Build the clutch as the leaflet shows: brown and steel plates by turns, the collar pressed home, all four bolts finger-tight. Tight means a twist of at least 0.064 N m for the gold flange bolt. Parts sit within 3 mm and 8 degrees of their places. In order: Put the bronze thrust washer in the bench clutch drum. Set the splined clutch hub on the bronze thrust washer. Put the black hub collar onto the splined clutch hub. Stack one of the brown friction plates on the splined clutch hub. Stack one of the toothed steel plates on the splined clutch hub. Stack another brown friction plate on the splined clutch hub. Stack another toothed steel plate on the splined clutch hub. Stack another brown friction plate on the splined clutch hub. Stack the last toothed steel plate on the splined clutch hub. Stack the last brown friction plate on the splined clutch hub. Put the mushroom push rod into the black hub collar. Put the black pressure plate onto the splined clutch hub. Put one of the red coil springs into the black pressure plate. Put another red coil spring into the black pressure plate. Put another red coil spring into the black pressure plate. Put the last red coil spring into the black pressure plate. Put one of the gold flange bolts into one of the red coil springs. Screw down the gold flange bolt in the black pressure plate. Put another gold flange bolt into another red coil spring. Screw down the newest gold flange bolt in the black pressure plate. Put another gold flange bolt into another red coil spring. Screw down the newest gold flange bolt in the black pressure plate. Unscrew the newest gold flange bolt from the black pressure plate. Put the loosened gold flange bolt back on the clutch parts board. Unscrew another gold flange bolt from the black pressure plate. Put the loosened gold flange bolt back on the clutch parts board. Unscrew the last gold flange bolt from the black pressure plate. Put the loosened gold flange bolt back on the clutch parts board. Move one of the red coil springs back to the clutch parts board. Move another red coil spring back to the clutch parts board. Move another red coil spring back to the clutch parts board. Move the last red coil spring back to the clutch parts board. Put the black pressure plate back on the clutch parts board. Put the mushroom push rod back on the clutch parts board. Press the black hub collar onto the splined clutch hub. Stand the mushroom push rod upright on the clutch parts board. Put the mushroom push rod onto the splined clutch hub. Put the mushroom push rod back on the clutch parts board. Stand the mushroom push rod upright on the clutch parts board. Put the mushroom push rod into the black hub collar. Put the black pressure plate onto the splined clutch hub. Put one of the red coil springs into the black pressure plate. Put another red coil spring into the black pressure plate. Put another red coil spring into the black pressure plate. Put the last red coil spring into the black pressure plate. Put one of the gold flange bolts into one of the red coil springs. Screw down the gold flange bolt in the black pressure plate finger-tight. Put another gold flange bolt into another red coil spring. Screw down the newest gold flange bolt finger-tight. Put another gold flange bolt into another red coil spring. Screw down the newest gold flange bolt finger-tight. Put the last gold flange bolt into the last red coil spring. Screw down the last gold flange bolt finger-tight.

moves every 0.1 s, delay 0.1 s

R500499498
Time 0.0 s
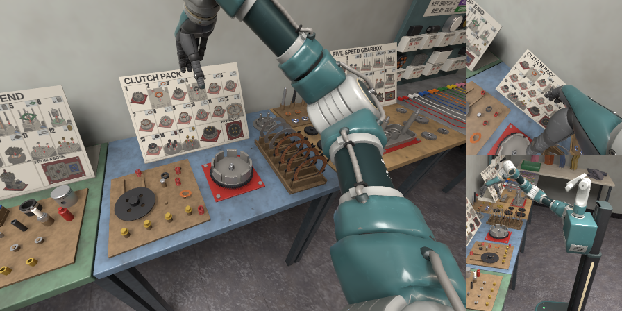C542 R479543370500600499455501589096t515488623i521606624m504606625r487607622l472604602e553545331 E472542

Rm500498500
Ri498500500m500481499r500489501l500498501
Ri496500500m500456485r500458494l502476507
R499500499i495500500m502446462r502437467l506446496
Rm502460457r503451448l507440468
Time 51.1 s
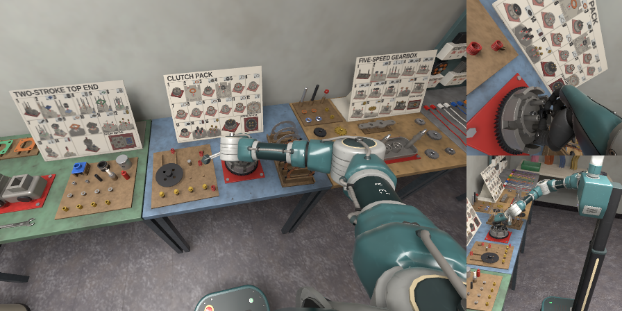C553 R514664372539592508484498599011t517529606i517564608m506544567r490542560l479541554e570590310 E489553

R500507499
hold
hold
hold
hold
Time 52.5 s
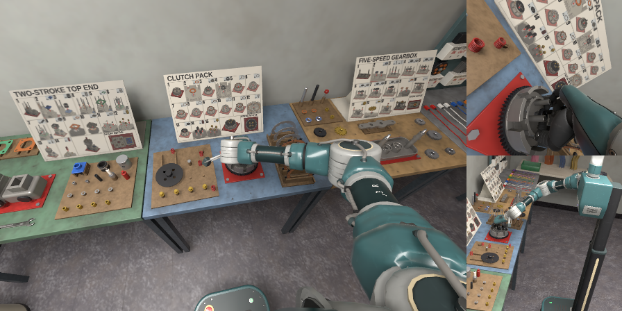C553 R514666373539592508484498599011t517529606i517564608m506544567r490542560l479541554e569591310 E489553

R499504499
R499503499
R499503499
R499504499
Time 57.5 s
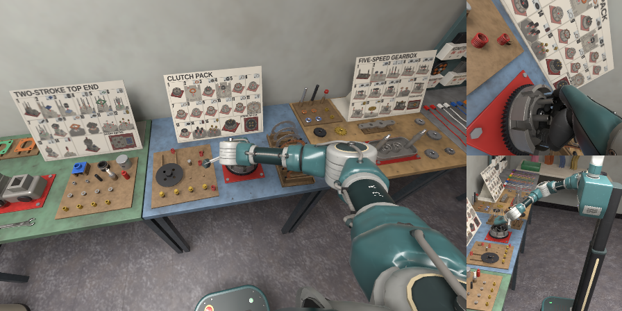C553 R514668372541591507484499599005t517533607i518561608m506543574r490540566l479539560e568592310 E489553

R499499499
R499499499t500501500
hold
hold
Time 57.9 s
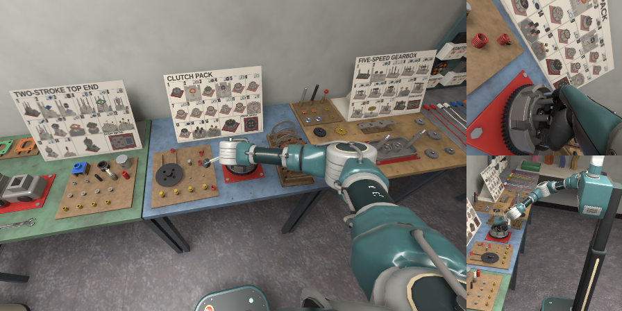C553 R514668372541591507484500599005t517533606i518561608m506543574r490540566l479539560e567592310 E489553

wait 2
R500499499
hold
R500498499
R499496499
R499491499
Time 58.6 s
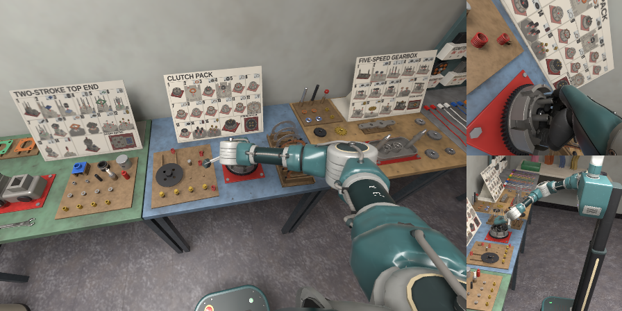C553 R514667372541591507484500599004t517533606i518561608m506543574r490540566l479539560e568592310 E489553

R499485499
R499478499
R500473499
R500468499
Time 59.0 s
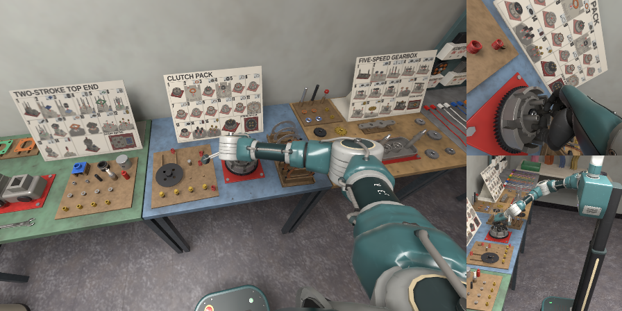C553 R514659372541591507484499599004t517533606i518561608m506543574r490540566l479539560e570589311 E489553

R499466499e507483505
R499478499
R500492499
R499499499
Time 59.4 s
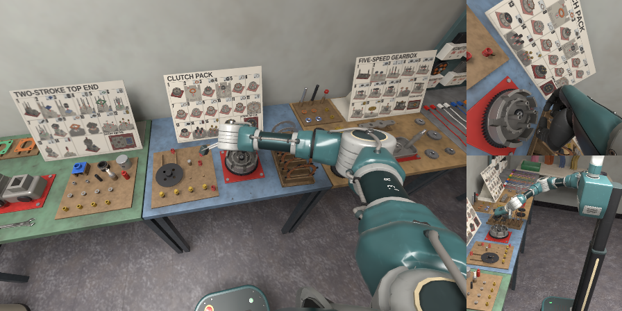C553 R514650372541591507484500599004t517533606i518561608m506543574r490540566l479539560e572584312 E489553

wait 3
Rt500499502i500501502
Rt501492509i498510511
Rt501480517i497526517
Rt498463515i497535512
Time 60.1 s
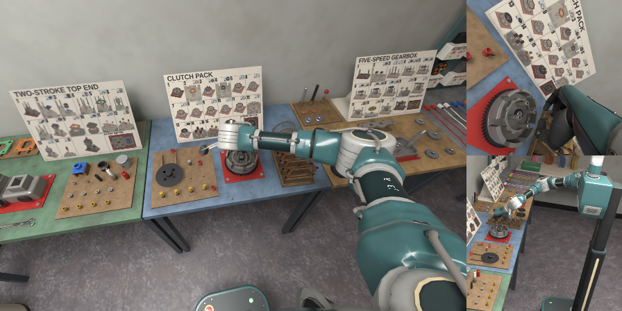C553 R514649372541591507484500599020t518524616i516574621m506543574r490540566l479539560e572584312 E489553

Rt499468508i500529504
Rt498478500
Rt499489498i501507498
Rt498495499
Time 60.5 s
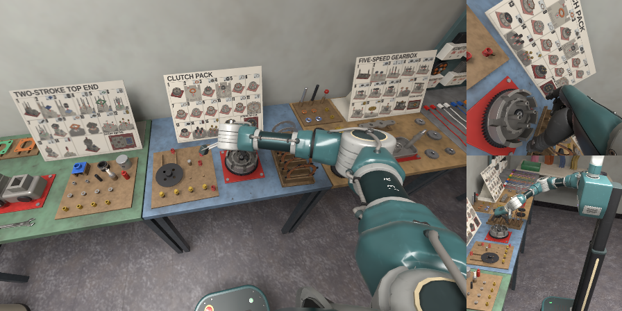C553 R514649372541591507484500599068t516490624i515603625m506543574r490540566l479539560e572584312 E489553

hold
hold
R504480496500501500500t500506501i500498500
R510462493t500512501i500493500
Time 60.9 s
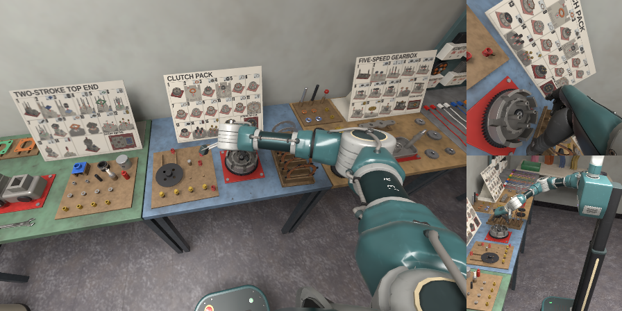C553 R515647372541591507484500599067t515490624i515600626m506543574r490540566l479539560e573583312 E489553

R522465486499501501500t500515501i500491500
R533479478499501501500t500512500i500493499
R540490474t500512500i500491499e540488480
R541495474500501501500t500513500i500489500
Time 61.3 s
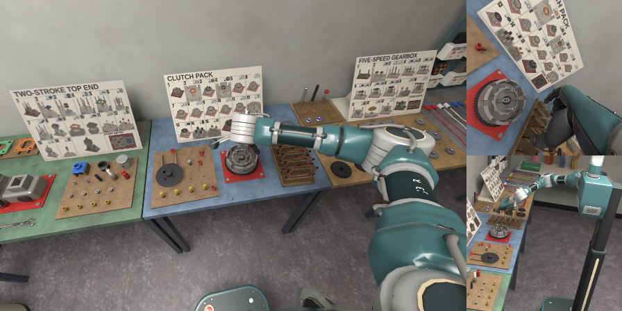C553 R525636365540591506485500599047t515505624i516590626m506543574r490540566l479539560e584579309 E489553

R541497474499502501500t500512500i500488500
R541497473t500510500i500488500
R541498474t500509500i500488500
R540500475500501501500t500508500i500488500
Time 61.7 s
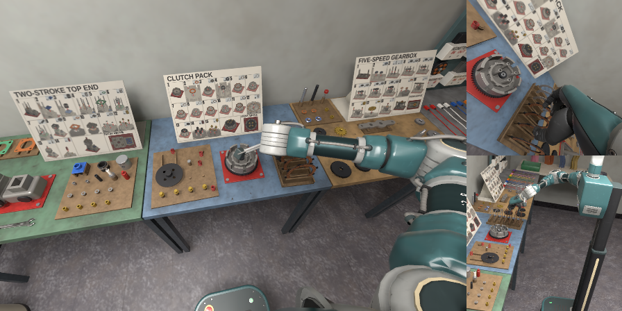C553 R545635353539592505487500599023t515521625i516573626m506543574r490540566l479539560e604573293 E489553

R535507480t500509500i499495500
R528513486499501500500t500503500i500494500
R515510493499501500500t500504500
Rt500504499i500494499
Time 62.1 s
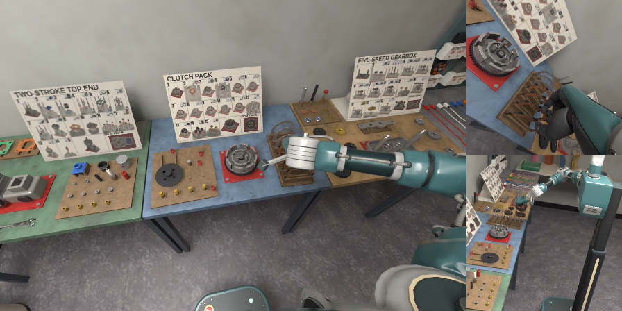C553 R557639347538592504488501599012t515527625i515565626m506543574r490540566l479539560e611570284 E489553

Rt501516495i502484495m500500498r500501498l500500498
Rt500502499i500497499m500501500r500501500l501500500
R501501499t499497501i499505501m500500501r500500501
R507511503t499493503l500500501
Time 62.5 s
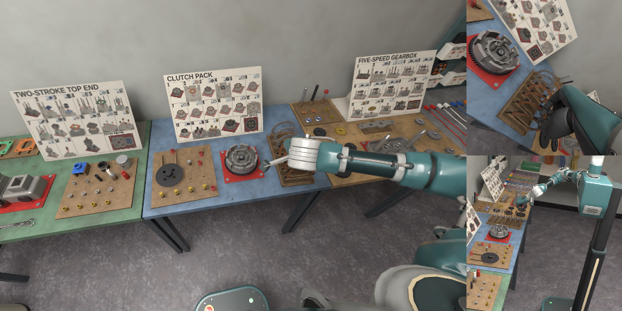C553 R557639347538592504489501599003t515533623i516558624m506544574r490541566l479539559e612570283 E489553

R513520507501500500500t500497501
R512521506
R508516501
R503508499
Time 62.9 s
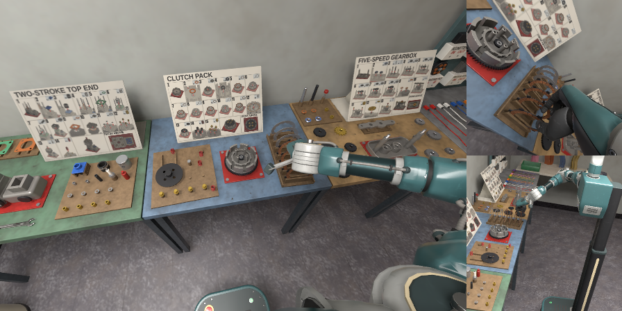C553 R562647349538592504489500599008t515531624i515563625m506543575r490540566l478539560e612571282 E489553

hold
hold
Rt500502500i500499500
Rt500504500i500496500
hold
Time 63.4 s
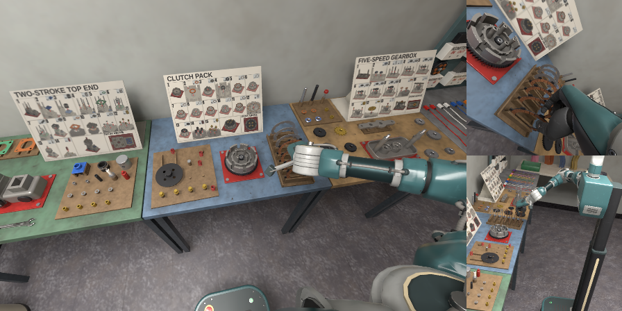C553 R562648349538592504489500599005t515532624i515561625m506543575r490540566l478539560e612572282 E489553

Rt500504500i500496500
Rt500503500i501496500
Rt500503500i501496500
Rt500503500i501496500
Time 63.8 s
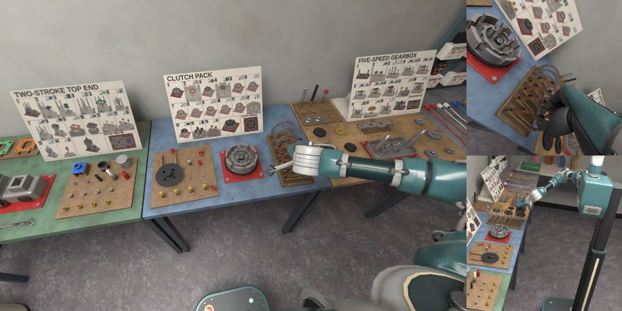C553 R562648349538592504489500599000t515536624i516557625m506543575r490540566l478539560e612572282 E489553

Rt500504500i500496500
Ri500496500
hold
Rt500503499i500496499m500500499r500500499l500500499
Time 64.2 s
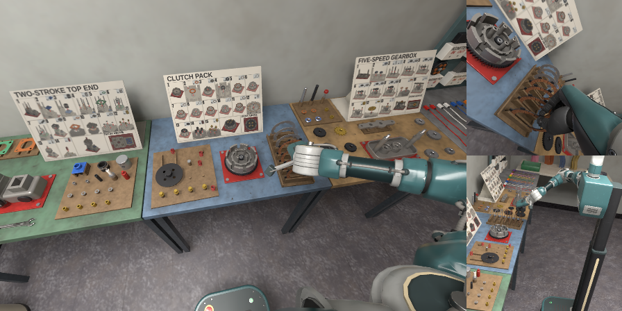C553 R562648349538592504489500599000t515539624i516554626m506543575r490540566l478539560e612572282 E489553

R499500499t501508497i502492497m500500497r500500497l501500497
hold
Rt501509497i502491497m500500497r500500497l501501497
Rm500500497r500500497l501500497
Rm500500497r500500497l500500498
Rm500500497r500500497l500500498
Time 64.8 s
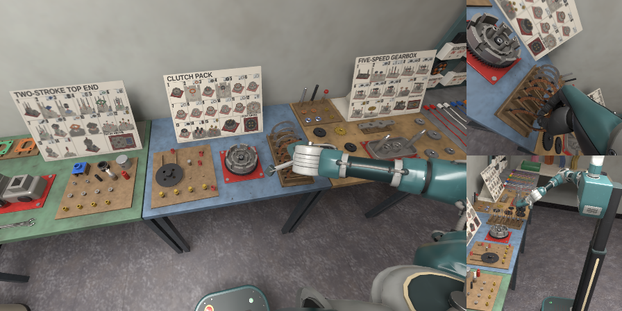C553 R562648349538592505489500599000t515540624i518552626m506543570r490540562l479539555e612572282 E489553

R499497499
R499486499m500500497r500501497l500501498e503491499
R499472499
R499459498500499499500m500500497r500501498l500501498
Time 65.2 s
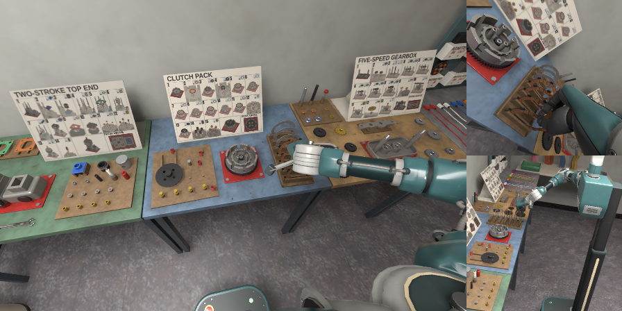C553 R562644349538592505489500599000t516539624i518552626m506544566r490541558l479540553e613569281 E489553

R497451498500498497500
R492449499500494493500m500501498r500501499l500501499
R487454500500489488500
R482467500500484484500
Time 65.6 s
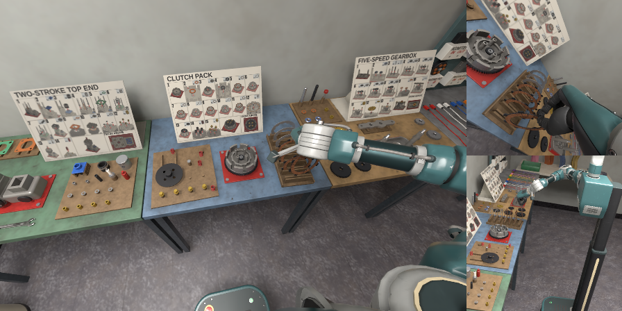C553 R560624349544589508482501598000t515540624i518552626m506544564r490542557l478541551e614564282 E489553

R480480500500481480500i500492497m500501499r499501499
R479489500500480479500e486500520
R479494499500479479500
R479496498501479479500
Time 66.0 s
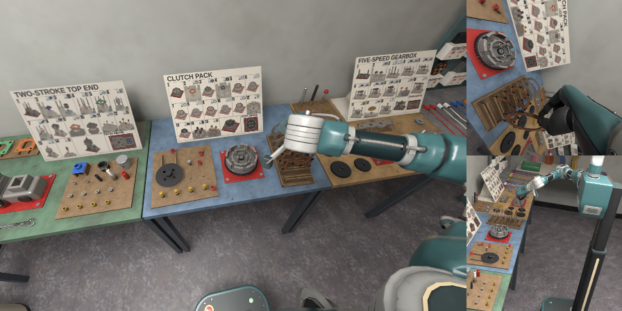C553 R554616350561576520460509591000t515540624i516552626m506545563r490542556l478542551e610564288 E489553

R480498498501479479500
R480499499500479479500
R480500499500480479500
R480502499501480479500
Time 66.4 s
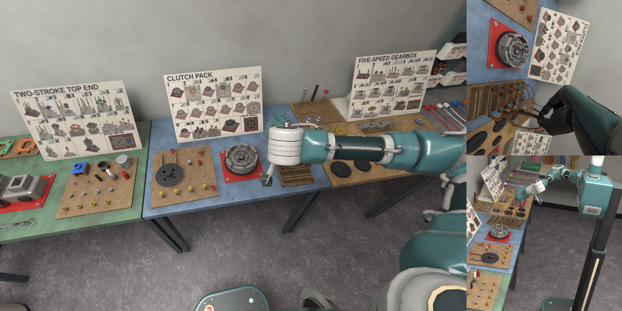C553 R545614352573552545436527572000t515540624i517552626m506545563r490542556l478542551e603566296 E489553

R481504499501479479500
R482508498500479479500e489499510
R482511498500479479500
R482515499501479479500
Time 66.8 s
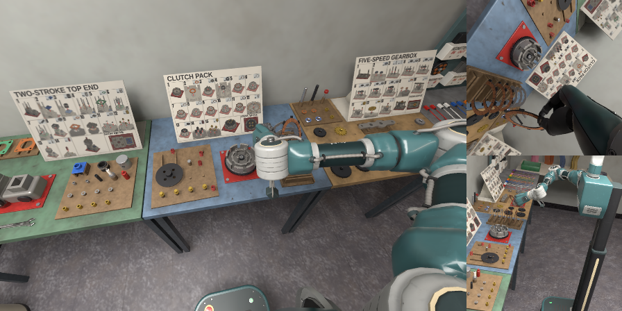C553 R537616352568529567429549550000t515540624i517552626m506545563r490542556l478542551e598566301 E489553

R483519499501479480500
R483522499500480480500
R483524500500480479500
R483524500500479479500
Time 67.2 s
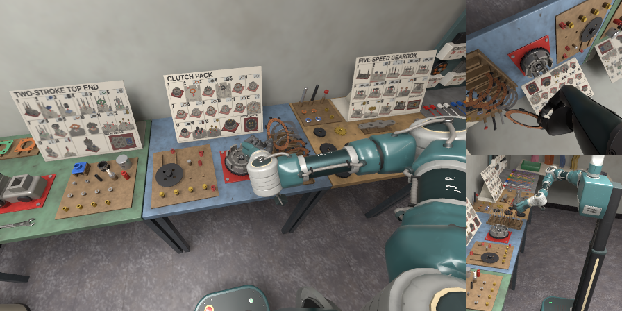C553 R530623353553513584434568532000t515540624i517552626m506545563r490542556l478542551e595569304 E489553

R484524500500479479500e489501508
R484525500501479479500e488500509
R484525501501479479500t503509498e487500509
R486527500500479479500e488502507
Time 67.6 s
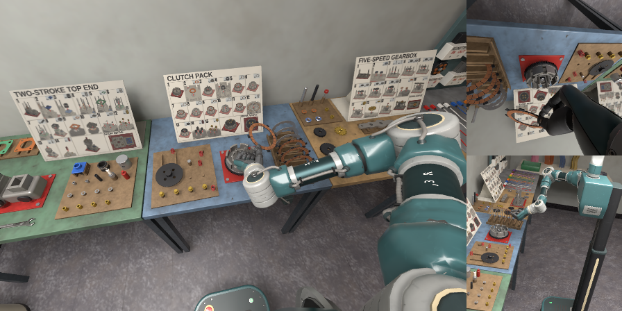C553 R522634355522499597454588512000t515539624i517552626m506545563r490542556l478542551e587570309 E489553

R487530500500480480500e493510502
R490536500500481481500e497518497
R493540500500482482500e496522495
R496537500500487488500
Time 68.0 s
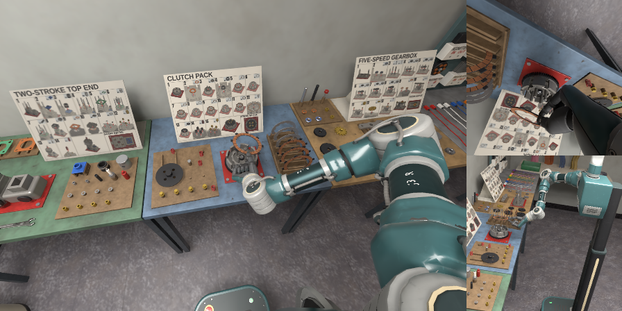C553 R516649356492497600480598502000t516539625i516552626m506545563r490542556l478542551e584577309 E489553

R497530499500494494500
R499517499
hold
hold
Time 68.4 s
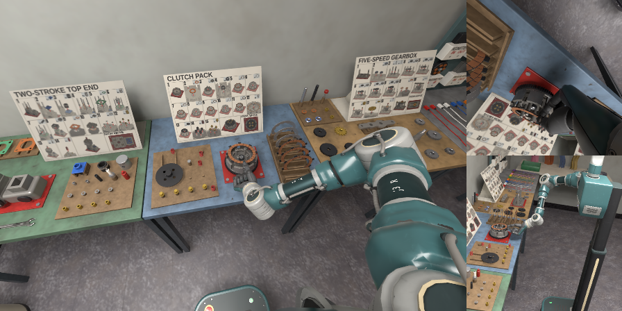C553 R515660356483498599489599501000t516539625i516552626m506545563r490542556l478542551e582581308 E489553

hold
hold
hold
R500500499500499498500
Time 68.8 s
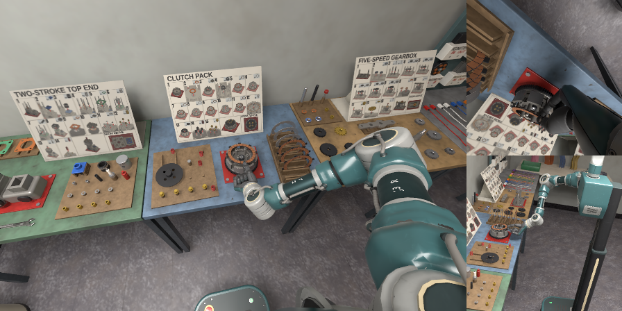C553 R515660356483498599489599500000t516539625i516552626m506545563r490542556l478542551e582581308 E489553

R501502499502497496500t501509497e502502498
R501504499503496495500e504505496
R501505499502497496500e504507495
R501504500501498497500e503505496
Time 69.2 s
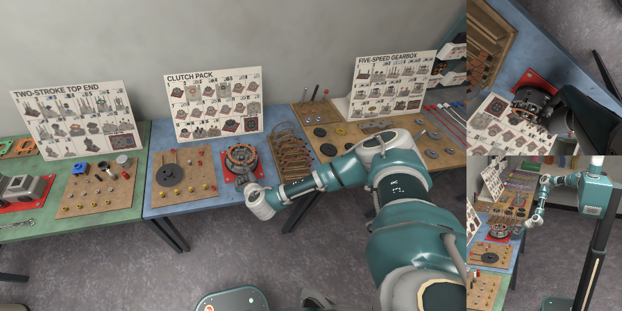C553 R515661356479497598494600502000t516539625i516552626m506545563r490542556l478542551e583583307 E489553

R500504499
R499505499
R499505499
R500505499
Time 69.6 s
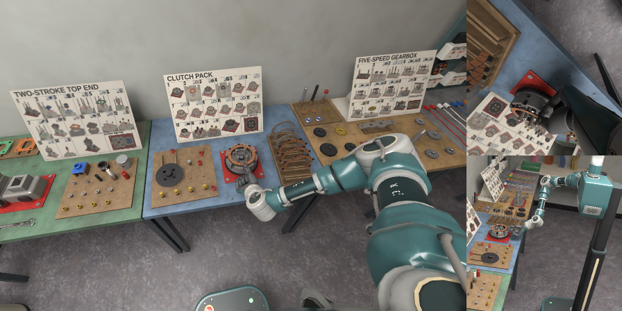C553 R515663356478497597496600502000t516539625i517552626m506545563r490542556l478542551e583584307 E489553

R500505499
R500505499t501508497i501493497
R500504499t501505498i501496498m500499502r500500501
R500503499m500499503r500500502l501499502
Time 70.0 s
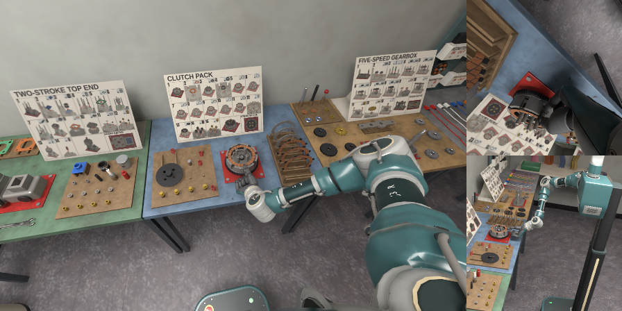C553 R515665356478497597496600502000t515539625i517552625m506545563r490542556l478542551e582586307 E489553

Ri500497499m500499504r500499503
Rt500505498l501499502
hold
hold
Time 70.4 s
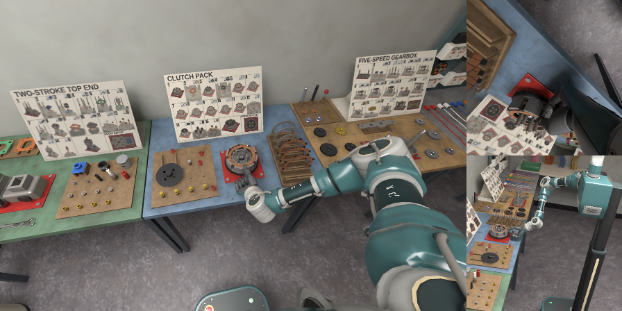C553 R515666356478497597496600502000t515539624i516553625m506544567r490541559l479540554e582586306 E489553

R500497499
R500493499
R500491499
R499491499t501504499i501494498m500500501r500500501l500500501
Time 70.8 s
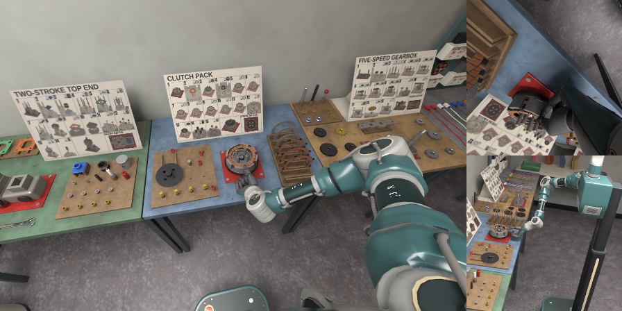C553 R516665356478497597496600502000t515539624i516554626m506544567r490541559l479540554e582585306 E489553

R499491498t501505499i501493498
R500492498t501506499i501492498m500500499r500500499l500501500
R500495498t502507498i502491497m500500498l500501499
Rt503508497i502490496m500500497r500501498l500501498
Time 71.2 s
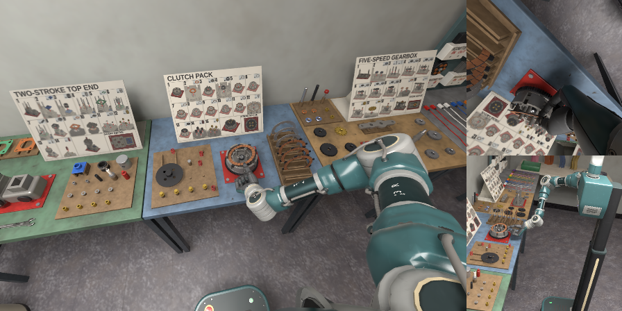C553 R516661356478497597496600502000t514540624i516554626m506544567r490541560l478541554e584583306 E489553

Rr500501498
Rm500501498r500501498l500500498
R500499498m500501498r500501498
hold
R500499498500500502500
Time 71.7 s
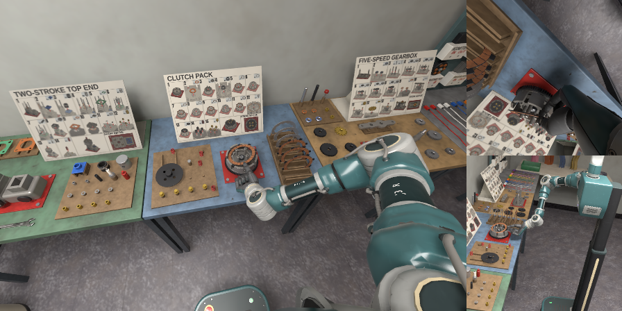C553 R516661356478497597496600502000t515540624i517553626m506545563r490543556l478541551e584583306 E489553

R500500497501500508500
R501500497501500514500
R501501497501501516500
R501502497501501516500
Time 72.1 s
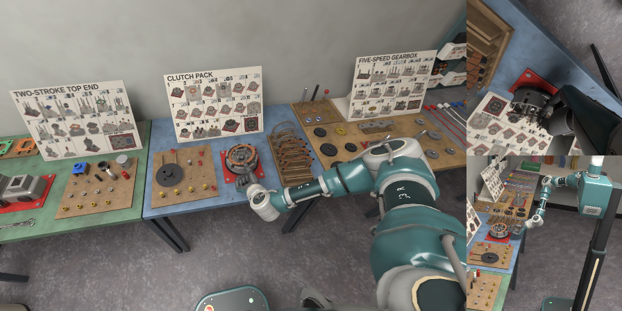C553 R516661356480492598479598504000t515539624i517553625m506545563r490543556l478541551e587585303 E489553

R499503498501500510500
R499504498
R498504499
R499505499
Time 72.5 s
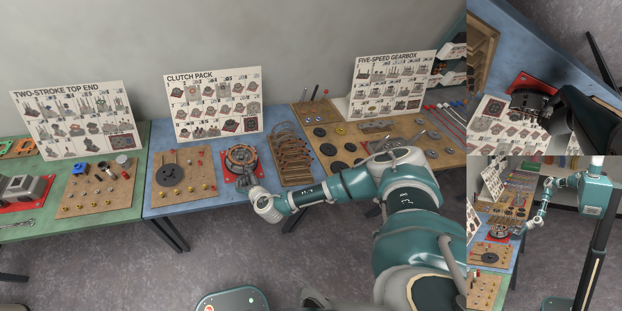C553 R516662356481489598471596505000t515539624i517552625m506545563r490543556l478541551e588588301 E489553

R500505499e497501502
R500505499t502507499i500496499
R500505499t502508498i500495498m500500501r500500501
R500505499t502507498l501500501
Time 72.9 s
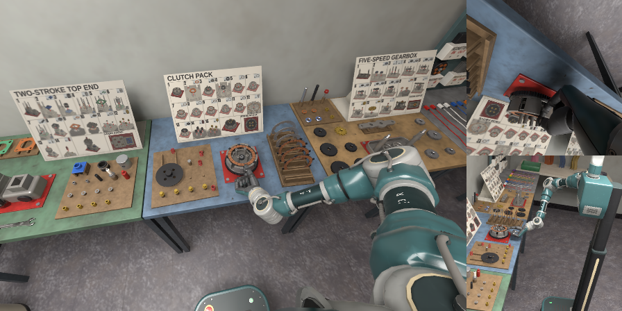C553 R516665356481489598471596505000t515540624i516553626m506545563r490543556l478541551e587588302 E489553

Rt502504499i501495499m500499502r500499502
Rm500499503r500499502l501499502
Rm500499503r500499502
Rl500499502
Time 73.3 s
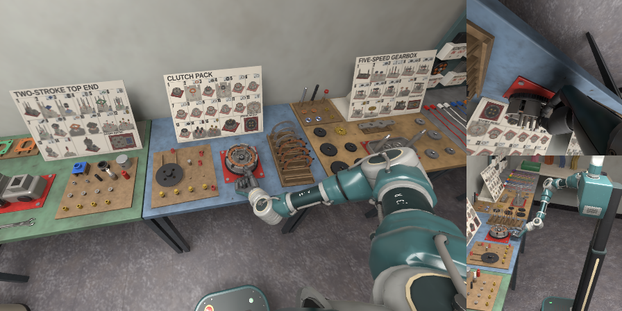C553 R516666356481489598471596505000t515539625i517553626m506544566r490542559l479540553e587589302 E489553

Rt501504499i500497499l500500501
Rt500501500i500499500m500500499l500501500
R500498498t500499500i500501500r500500499l500500499
R501498492i500502501l500500499
R502497485t500498500i500502500
R503493481t500497500i500502500
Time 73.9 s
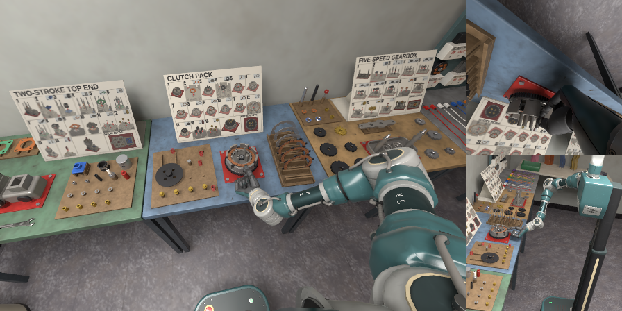C553 R517665354481489598471596505000t515538625i516555627m506544566r490542559l478540553e588589300 E489553

R502487482t500496500i499505500m500500502r500500502l501500502
R501479485t500499500i499506500m500500505l501498503
R500475488i499506500m500500506l501498503
R500482493i499504500m500500505r500500502l500499503
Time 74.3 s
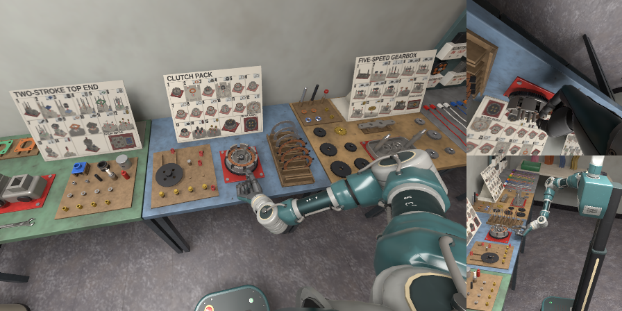C553 R517660347481490598471596504000t515535625i516554626m506544568r490542560l479540555e591587299 E489553

Ri499504499m500500503
Rm500500502r500500502
Ri500503499r500500502l501500502
R499498499499500500500r500500502
